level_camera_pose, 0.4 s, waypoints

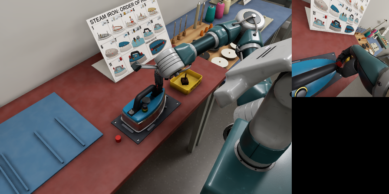R 55 600 632, 0 100 0, -2 0 100, 12, tips 14 31 124, 24 58 125, 6 58 126, -10 43 56, -22 42 51. Base. Camera 707, 0 72 69, 100 0 0
R514650408500600500498500600012t500500500i500500500m500500500r500500500l500500500 B500500500

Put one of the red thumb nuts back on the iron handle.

R514650408501600500502500600014t500498500i500502500m500502500l501500500
